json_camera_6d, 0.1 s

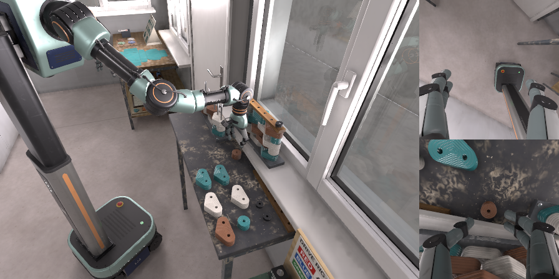R 119 4 1086, 0 78 63, -55 -53 65, 52, tips 0 -35 145, 12 34 146, -12 34 147. L -619 -408 1482, 0 78 62, 78 39 -49, 126, tips 0 75 145, 12 -74 147, -12 -74 147. Base. Camera 782, 0 -78 -62
{"right": {"position": [0.119, 0.004, 1.086], "rotation": [-0.836, 0.345, -0.428, -0.549, -0.527, 0.649], "gripper": 0.052, "thumb": [0.000, -0.035, 0.145], "index": [0.012, 0.034, 0.146], "middle": [-0.012, 0.034, 0.147]}, "left": {"position": [-0.619, -0.408, 1.482], "rotation": [0.622, -0.490, 0.610, 0.783, 0.387, -0.488], "gripper": 0.126, "thumb": [0.000, 0.075, 0.145], "index": [0.012, -0.074, 0.147], "middle": [-0.012, -0.074, 0.147]}, "base": [0.000, 0.000, 0.000]}

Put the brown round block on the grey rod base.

{"right": {"position": [0.122, 0.031, 1.106], "rotation": [-0.840, 0.341, -0.421, -0.542, -0.521, 0.660], "gripper": 0.053, "thumb": [0.000, -0.036, 0.145], "index": [0.012, 0.035, 0.146], "middle": [-0.012, 0.034, 0.147]}, "left": {"position": [-0.619, -0.408, 1.482], "rotation": [0.622, -0.489, 0.611, 0.783, 0.387, -0.488], "gripper": 0.126, "thumb": [0.000, 0.075, 0.145], "index": [0.012, -0.074, 0.147], "middle": [-0.012, -0.074, 0.147]}, "base": [0.000, 0.000, 0.000]}
